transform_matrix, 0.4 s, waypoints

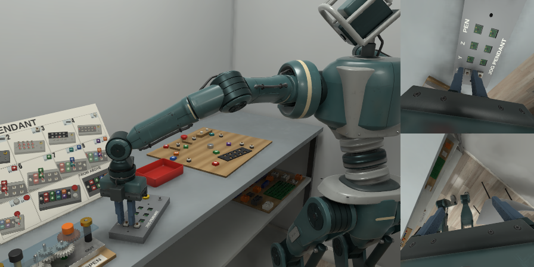R 358 -212 205, 0 0 -100, 0 -100 0, 110. L -120 747 41, 0 0 -100, -41 -91 1, 20. Base. Camera -919 695 549, 93 -17 -33, -18 -98 0
right matrix: 1.000 0.000 0.000 0.358 0.000 -1.000 -0.001 -0.212 0.000 0.001 -1.000 0.205; gripper: 0.110
left matrix: 0.910 -0.414 -0.004 -0.120 -0.414 -0.910 -0.004 0.747 -0.001 0.006 -1.000 0.041; gripper: 0.020
base: 0.000 0.000 0.000

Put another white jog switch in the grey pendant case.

left matrix: 0.910 -0.415 0.004 -0.102 -0.415 -0.910 -0.010 0.734 0.008 0.007 -1.000 0.066; gripper: 0.029
